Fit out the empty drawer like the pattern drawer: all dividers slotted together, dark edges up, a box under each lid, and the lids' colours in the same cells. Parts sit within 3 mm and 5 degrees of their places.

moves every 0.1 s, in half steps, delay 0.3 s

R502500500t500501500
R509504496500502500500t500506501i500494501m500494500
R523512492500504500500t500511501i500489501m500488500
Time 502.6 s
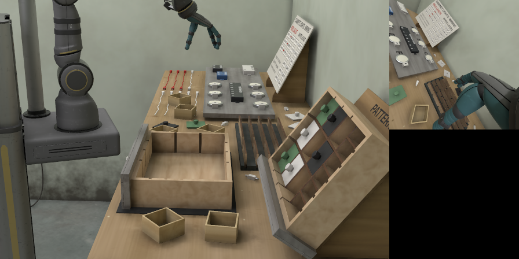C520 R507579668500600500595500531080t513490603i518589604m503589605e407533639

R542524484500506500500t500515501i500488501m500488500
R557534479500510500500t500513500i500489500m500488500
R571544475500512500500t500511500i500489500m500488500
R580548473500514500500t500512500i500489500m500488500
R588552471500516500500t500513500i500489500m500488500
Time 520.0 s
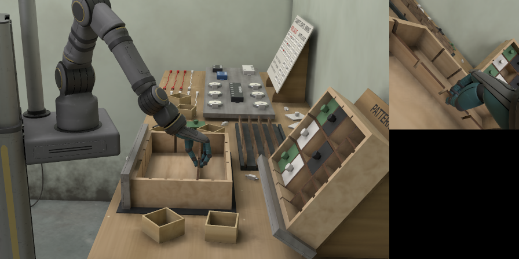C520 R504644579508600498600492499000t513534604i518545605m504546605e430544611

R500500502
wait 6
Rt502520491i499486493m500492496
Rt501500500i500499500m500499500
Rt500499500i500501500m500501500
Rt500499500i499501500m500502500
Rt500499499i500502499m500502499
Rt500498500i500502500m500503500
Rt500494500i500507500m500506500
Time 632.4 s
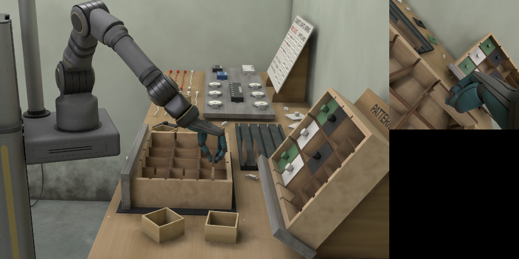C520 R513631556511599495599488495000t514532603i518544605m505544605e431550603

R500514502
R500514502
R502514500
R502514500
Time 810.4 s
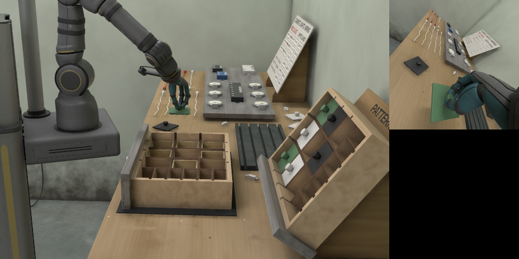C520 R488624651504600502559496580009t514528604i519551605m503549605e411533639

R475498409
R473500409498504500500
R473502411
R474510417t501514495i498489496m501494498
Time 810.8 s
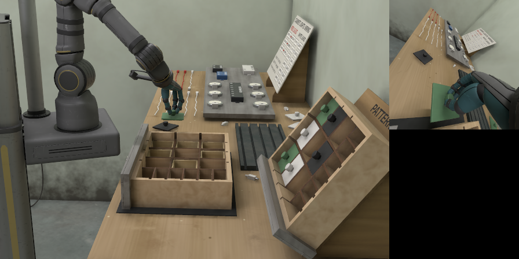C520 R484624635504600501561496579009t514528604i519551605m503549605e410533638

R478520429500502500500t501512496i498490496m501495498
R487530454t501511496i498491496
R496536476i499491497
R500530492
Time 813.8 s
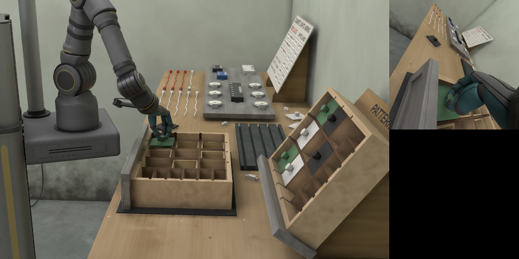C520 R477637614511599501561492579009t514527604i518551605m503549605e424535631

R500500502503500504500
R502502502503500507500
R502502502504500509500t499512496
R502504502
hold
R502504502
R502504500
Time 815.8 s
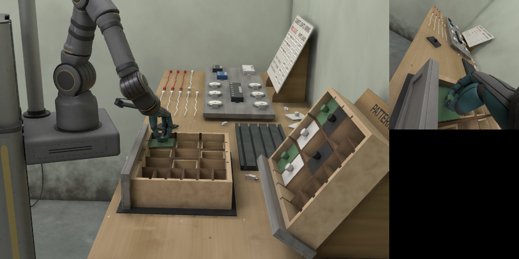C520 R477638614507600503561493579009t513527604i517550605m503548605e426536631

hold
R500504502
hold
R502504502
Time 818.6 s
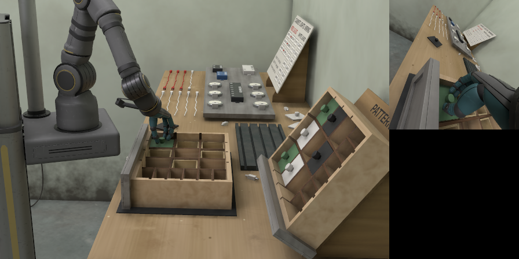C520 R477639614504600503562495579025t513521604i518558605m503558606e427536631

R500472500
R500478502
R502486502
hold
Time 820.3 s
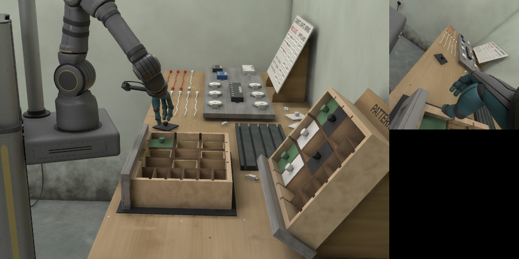C520 R477629631503600503537496593030t513518604i518561605m503561605e417534636

R499504612500458500500
R501504612500458500500
R499504614500458500500
R499504614500458500500
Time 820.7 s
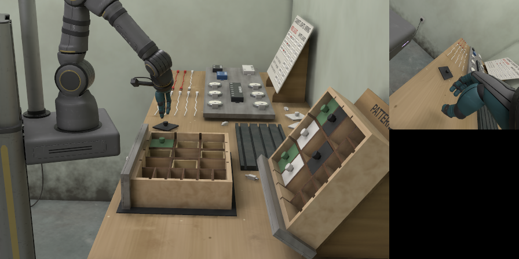C520 R476629651501600503513497599030t513518604i518561605m503561605e417534639

R497506613500458502500
R498510610500460502500
R499520604500462500500
R501540579500470500500
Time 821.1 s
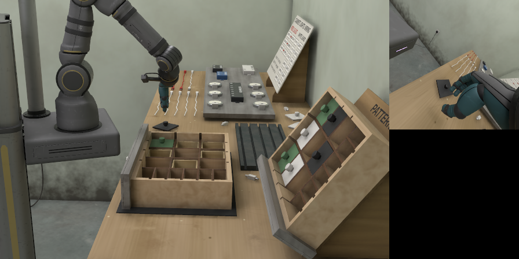C520 R476630670500600502488498599030t513518604i518561605m503561605e422534641

R499560551502480500500
R501566524
R500560510
R500542502
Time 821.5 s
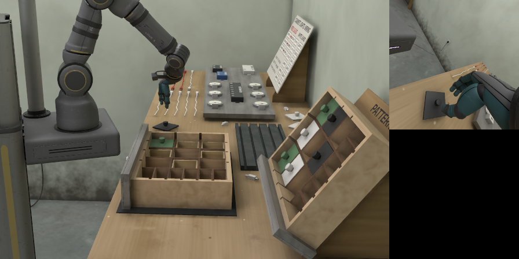C520 R476633688499600502465498594030t513518604i518561605m503561605e431537646

R502526498
R502512498
R502506498
hold
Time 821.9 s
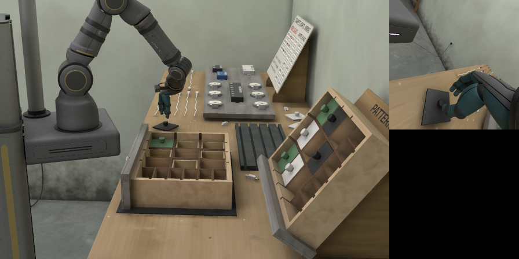C520 R476644692499600503461497592030t513518604i518561605m503561605e439541649

hold
hold
R500506498
R501512496
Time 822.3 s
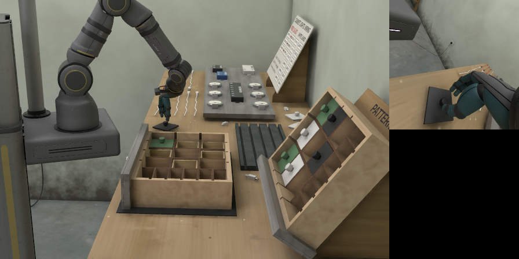C520 R476646691499600503462497592030t513518604i518561605m503561605e440541649

R501516496
R502518498500500498500
R502518498
R500518500
hold
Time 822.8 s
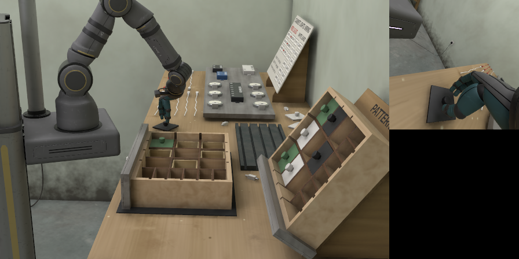C520 R476648691499600503462497592030t513518604i518561605m503561605e441542649

R500506500
hold
hold
hold
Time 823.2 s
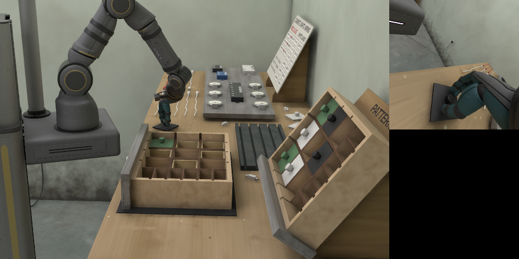C520 R476650691500600502462498592030t513518604i518561605m503561605e443543649

Rt500504500i500496500m500495500
hold
Rt500504500i500496500m500495500
Rt500504500i500496500m500495500
Ri500496500m500495500
Rt500503500i500496500m500495500
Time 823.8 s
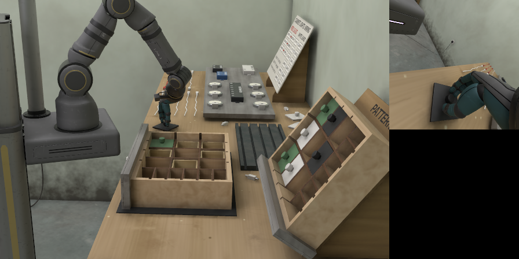C520 R476651691500600502462498592025t513520604i518558605m503557605e443543649

Rt500503500i500496500m500495500
Rt500503500i500496500m500495500
Rt500504500i500496500
Rt500499500i500499500m501499499
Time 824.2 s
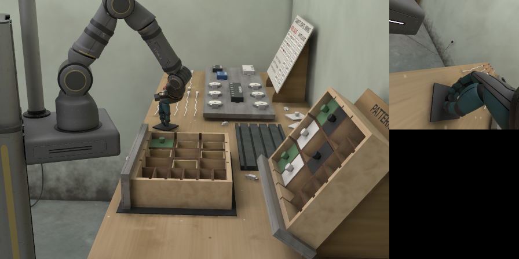C520 R476651691500600502462498592016t513524604i518554605m503552605e443543649

Rt501510497i499495498m501496498
Rt502520493i499489495m501493496
Rt503527489i499485493m500491495
Rt502522491i499487495m500492496
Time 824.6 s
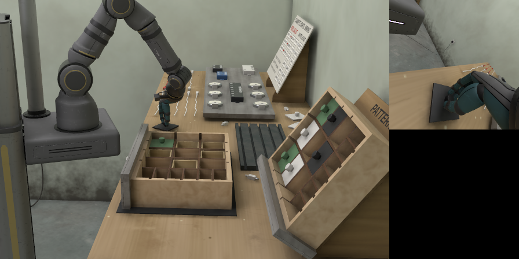C520 R476650691500600502462498592012t513525605i518551605m503549606e443543649

Rt501517494i499490496m500494497
Rt501516494
hold
hold
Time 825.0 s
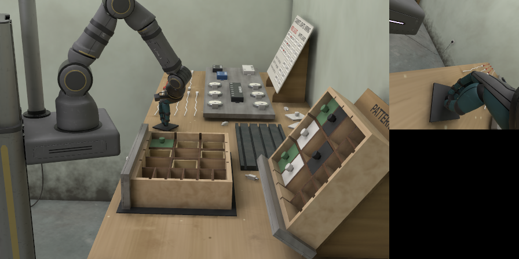C520 R476651691500600502462498592009t513527604i518550605m503548605e443543649

R500492498
R500486498
R500476498
R500474500
R502478500
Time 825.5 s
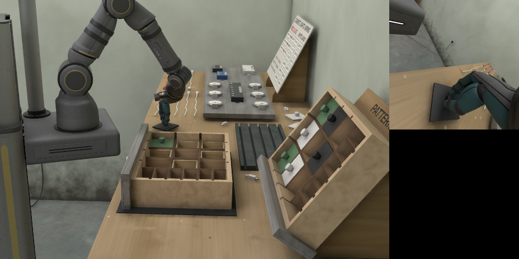C520 R476650691500600502462498592009t513527604i517550605m503548605e443543649

hold
hold
hold
hold
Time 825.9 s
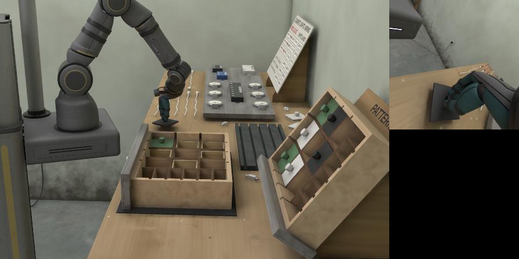C520 R476646691500600502462498592009t513527604i517550605m503548605e440541649

R500484500
R502468500500502500500t500516494
R500444500500504500500
R500430498500506502500
R500418492500510502500
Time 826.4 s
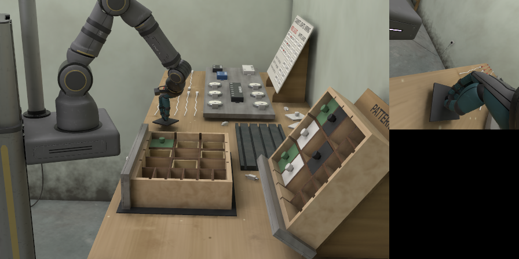C520 R476645691500600502462498592009t513527604i517550605m503548605e440541649

R505416481500512500500
R510434455500516500500m501494498
R513458430500520500500
R516482410500522502500t500519493i500488495m501493497
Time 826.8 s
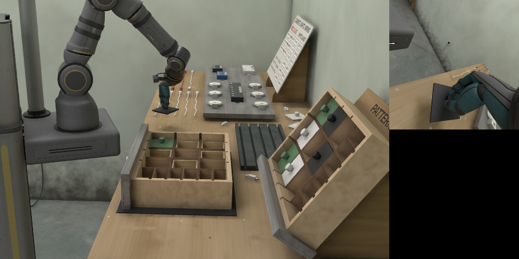C520 R476633690500600502466498594009t513527604i517550605m503548605e432537647

R516494401500524502500t500516494i500490496m501493497
R516500401500524500500
R516502403500524500500
R516502403498524500500
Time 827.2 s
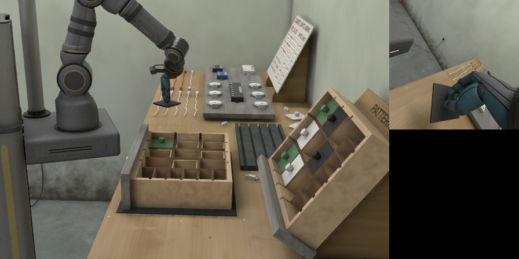C520 R478626678500600503477497597009t512527604i518550605m503548606e424535643

R516500403498522500500
R518500403498522500500
R516500403500522500500
R516500401500524500500
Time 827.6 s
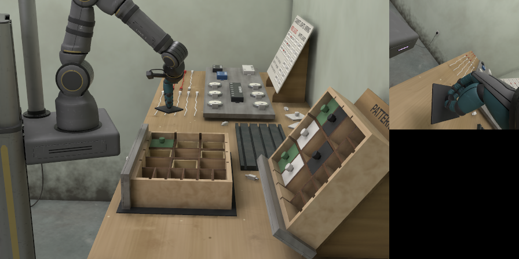C520 R480626662500600503491497600009t512527604i518550604m503549606e423534640

R516500401500524500500
R516500399498524500500
R518500399498524500500
R518500401498524500500t502517494
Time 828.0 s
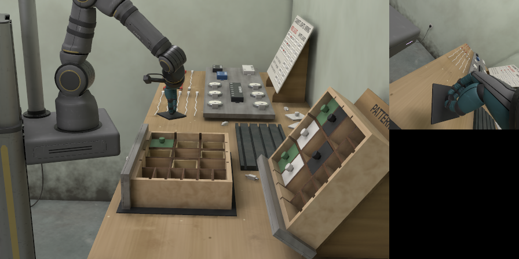C520 R483626645501600503505497600009t512527604i518550604m503549606e424535638

R518500403500524500500
R518500403500522500500
R518500401500522500500
R516500401500524500500
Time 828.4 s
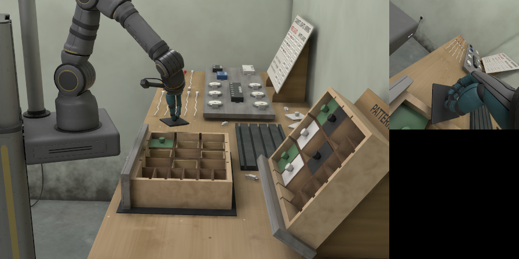C520 R486626628501600502519497598009t512527604i518550604m503549606e428536635

R516500401498524500500
R516500403498524500500t503518493
R518500403498524500500
R516500403500524500500t502517494i499491497
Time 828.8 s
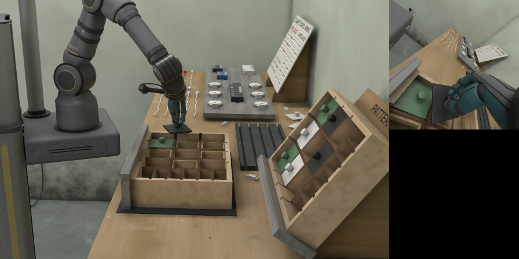C520 R489626611501600503532497595009t512527604i518550604m503549606e434539630

R516500401500524498500i499490496m500492496
R516500401500524498500m500493496
R517504405500522500500t502519493i499488496m501492496
R513520420498518500500t502521492i499487495m501492496
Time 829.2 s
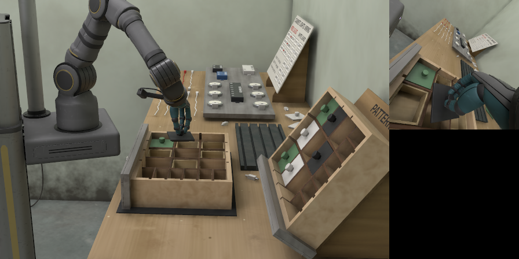C520 R492626594501600502545497589009t513527604i518550605m503549606e439543624

R511536441498514500500t503524490i499485494m501491496
R506546466e523530479
R503544485t502520492i500487495
R502534498t501516494i501490496m501493497
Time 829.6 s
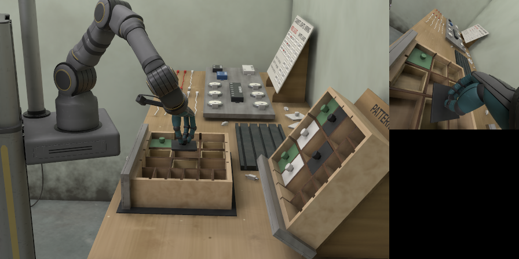C520 R494628579501600502556497583009t513527604i517550605m503548605e444549616

R500520500
hold
R500502500
hold
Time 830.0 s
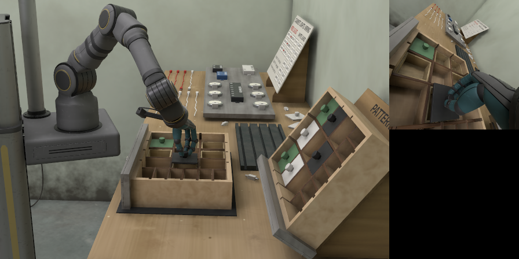C520 R495635575502600502558498581009t513527604i518550605m503548606e447553613

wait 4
R501500504
hold
hold
hold
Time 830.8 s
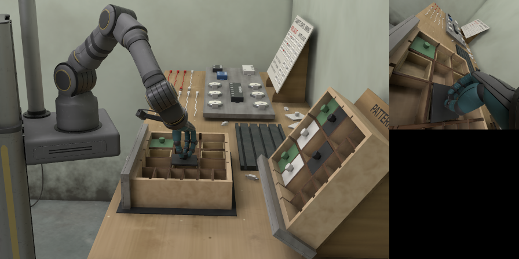C520 R494636575502600502558498581009t513527604i518550605m504549606e448554612

hold
R500498500500504498500
R500500500499508496500
R500500500499512492500
R500502502498512490500
R500502502499510492500
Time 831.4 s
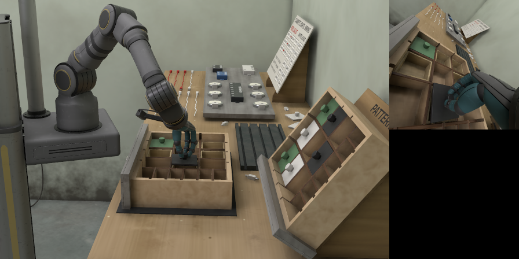C520 R494636576502600502558498581009t513527604i518550605m504549606e447553613

R500502502
R500504500
R502506500
R502506500
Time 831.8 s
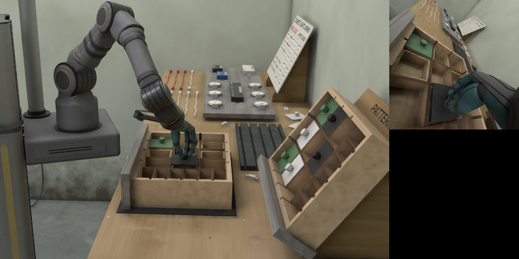C520 R495636576507600500564495577009t513527604i518550605m504549606e446552613

hold
hold
hold
hold
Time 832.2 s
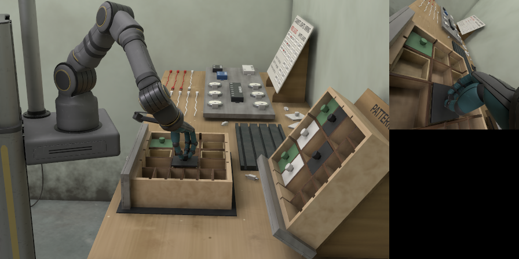C520 R495637576507600500564495576009t513527604i518550605m504549606e446552613

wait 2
R500502500
R500502498
hold
R500502500
hold
R500504502
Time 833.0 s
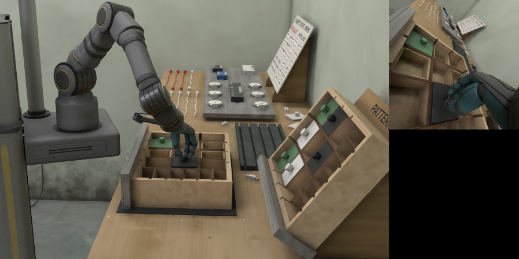C520 R495638575507600500564495576009t513527604i518550605m504549606e446552613

Rt502516494i499491497m500492496
R500504500
R502504500
hold
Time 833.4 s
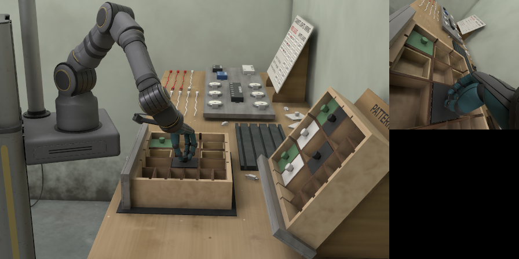C520 R494638575507600500564495576009t513527604i518550605m504549606e446552613

R502502502
R500502502
hold
Rt502517494i499490496
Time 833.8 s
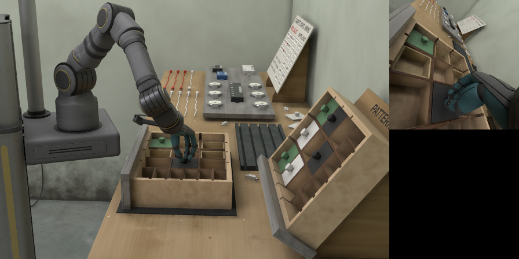C520 R495639575507600500564495576009t513527604i518550605m503548605e446553613

Rt502520492i499488495m501491495
Rt502522491i499486495
Rt503523490i498486494m501490495
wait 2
Rt501512496i500493497m500495497
Rt500501500i501500500m500499500
Rt500499500i501501500m500501500
Rt500499500i501501500m500502500
Rt500498500i501502500m500502500
Rt500498500i500502500m500503500
Rt500494500i499506500m500509499
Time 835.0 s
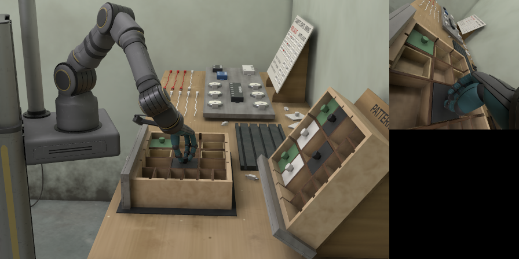C520 R495639575507600500564495576011t513526604i519551605m504549606e446552613

Rm500507499
Rt500497500m500505500
hold
hold
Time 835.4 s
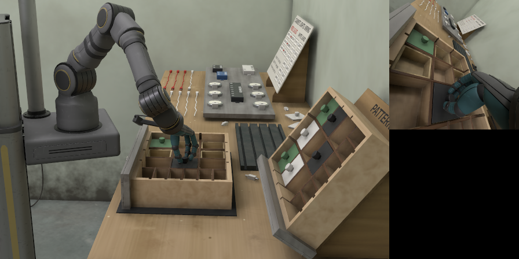C520 R494639576507600500564495576021t513522604i519555605m504556605e446553613

Ri499501500
R502492500
R502484500
R500474500
R500470502
R500472502
R500480500
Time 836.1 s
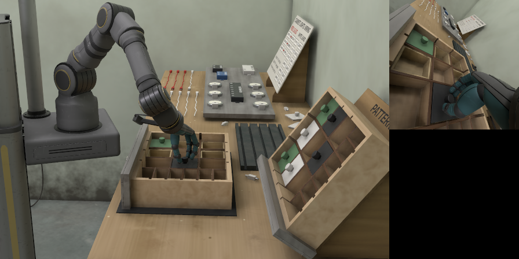C520 R495638575507600500564495576026t513520604i518558605m504559605e446552613

R502488500
R502494500
hold
hold
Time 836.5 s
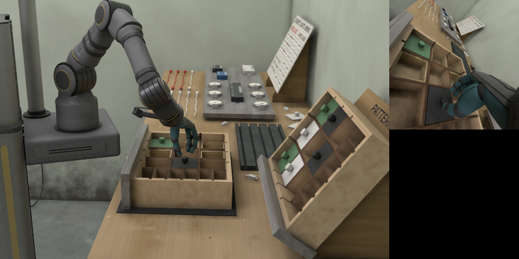C520 R494633576508600500564495576026t513520604i518558605m504559605e444550614

hold
R500494500e502494502
R500482500e502482502
R500464502e500464502
R500450502e498452502
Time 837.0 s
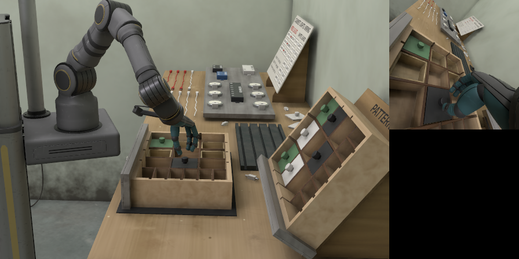C520 R495633575507600500564495576026t513520604i518558605m504559605e444550614

R500442500e498446502
R500446500e500448500
R502460500e502456498
hold
